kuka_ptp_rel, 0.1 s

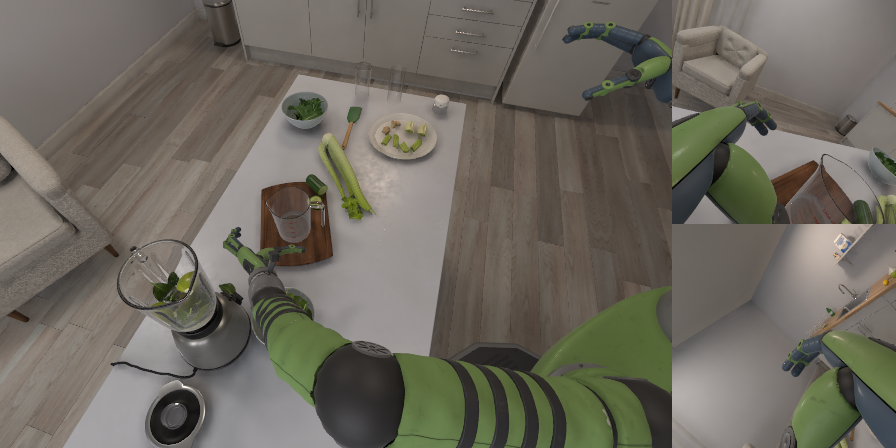R joints -34 -6 0 142 24 -43 42, 508 -9 627, 56 82 -11, 82 -54 18, 118, tips 15 -28 141, 23 110 144, 6 110 144. L joints 56 49 21 90 109 26 -93, 727 537 174, 59 -63 -50, -72 -70 3, 118, tips 15 51 124, 23 -134 127, 7 -134 127. Torso joints 530. Camera 212 613 956, 50 -26 -82, -47 -88 -1

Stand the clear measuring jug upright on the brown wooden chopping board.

END
